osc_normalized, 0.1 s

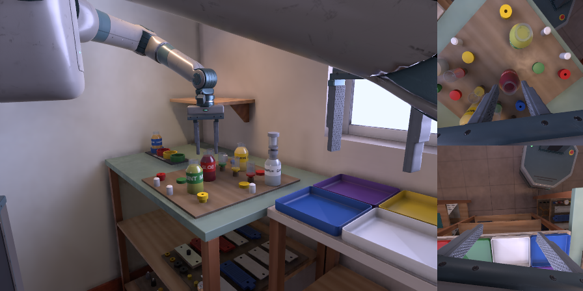R 541 -324 252, 0 0 -100, 0 100 0, 128. L 514 299 122, 0 0 -100, -92 40 0, 54. Base. Camera 133 -619 374, 41 88 -23, 90 -43 -3

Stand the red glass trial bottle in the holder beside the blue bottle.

[0.000, 0.000, 0.000, 0.000, 0.000, 0.000, -1.00, 0.002, 0.003, 0.000, 0.000, 0.000, 0.000, 0.15, 0.000, 0.000, 0.000]
